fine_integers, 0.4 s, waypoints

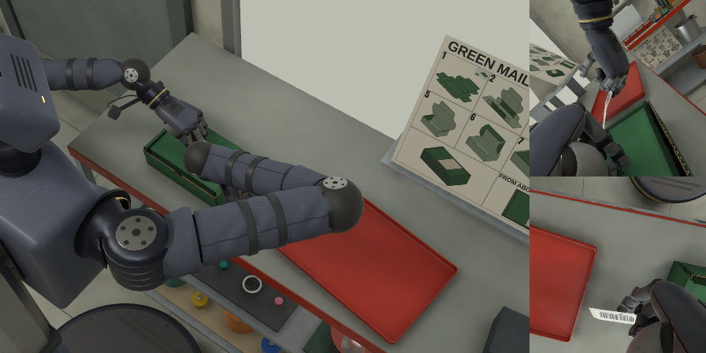R 452 -204 127, 83 -41 -36, -29 22 -93, 48, tips 15 3 125, 16 89 126, 6 44 74, -10 40 66, -21 39 60. L 443 3 85, 0 -37 -93, 0 93 -37, 0, tips 8 -44 123, 17 -48 125, 6 -43 74, -10 -41 66, -21 -39 59. Base. Camera -230 -676 1370, 46 32 -83, 58 -81 1
45177,-20392,12728,-10837,18884,-12375,4830,1529,287,12485,1558,8882,12554,640,4352,7434,-985,4020,6592,-2137,3870,5998,44284,325,8542,4,-30811,5996,0,786,-4381,12328,1740,-4795,12460,625,-4350,7383,-958,-4051,6554,-2090,-3931,5927,0,0,0

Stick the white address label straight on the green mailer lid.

45131,-20354,12779,-10838,18877,-12388,4887,1521,286,12485,1461,8942,12559,641,4354,7445,-990,4031,6561,-2116,3861,5999,43055,423,7803,-175,-30836,5588,0,1480,-4160,12418,1661,-5194,12526,626,-4323,7340,-963,-4050,6535,-2109,-3938,5908,-1,-1,3
